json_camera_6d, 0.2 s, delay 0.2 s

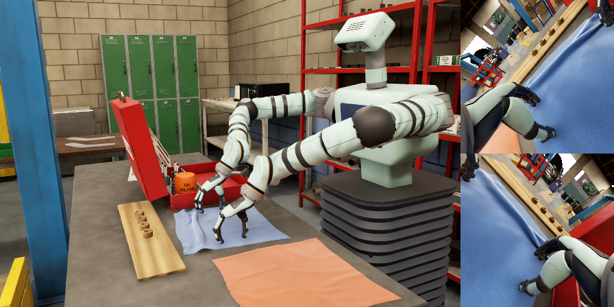R -61 178 1182, 3 98 22, -95 10 -31, 53, tips 13 7 105, 18 72 105, 4 72 105. L 6 223 980, 3 97 22, 95 -10 29, 53, tips 13 -7 105, 18 -72 106, 4 -72 105. Base. Camera 448, -3 -97 -22
{"right": {"position": [-0.061, 0.178, 1.182], "rotation": [0.325, 0.196, -0.925, -0.945, 0.100, -0.311], "gripper": 0.053, "thumb": [0.013, 0.007, 0.105], "index": [0.018, 0.072, 0.105], "middle": [0.004, 0.072, 0.105]}, "left": {"position": [0.006, 0.223, 0.980], "rotation": [-0.302, -0.205, 0.931, 0.953, -0.097, 0.288], "gripper": 0.053, "thumb": [0.013, -0.007, 0.105], "index": [0.018, -0.072, 0.106], "middle": [0.004, -0.072, 0.105]}, "base": [0.000, 0.000, 0.000]}

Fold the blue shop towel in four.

{"right": {"position": [-0.061, 0.182, 1.183], "rotation": [0.325, 0.197, -0.925, -0.945, 0.099, -0.311], "gripper": 0.051, "thumb": [0.013, 0.007, 0.105], "index": [0.018, 0.070, 0.105], "middle": [0.004, 0.070, 0.106]}, "left": {"position": [0.006, 0.225, 0.980], "rotation": [-0.302, -0.205, 0.931, 0.953, -0.096, 0.288], "gripper": 0.051, "thumb": [0.013, -0.008, 0.105], "index": [0.018, -0.073, 0.106], "middle": [0.004, -0.070, 0.106]}, "base": [0.000, 0.000, 0.000]}
